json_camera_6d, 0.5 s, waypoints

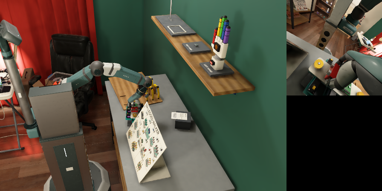R -64 104 1831, 11 87 48, -99 10 5, 25, tips 16 18 125, 14 72 124, 7 45 63. Base. Camera 1258, 0 -81 -58
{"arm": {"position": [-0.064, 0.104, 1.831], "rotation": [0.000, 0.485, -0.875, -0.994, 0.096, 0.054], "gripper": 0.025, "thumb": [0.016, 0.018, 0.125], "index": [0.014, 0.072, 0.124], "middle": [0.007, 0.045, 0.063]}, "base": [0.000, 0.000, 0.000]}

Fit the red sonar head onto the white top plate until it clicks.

{"arm": {"position": [-0.063, 0.094, 1.824], "rotation": [0.001, 0.483, -0.875, -0.993, 0.101, 0.055], "gripper": 0.011, "thumb": [0.019, 0.053, 0.114], "index": [0.020, 0.041, 0.114], "middle": [0.007, 0.045, 0.063]}, "base": [0.000, 0.000, 0.000]}
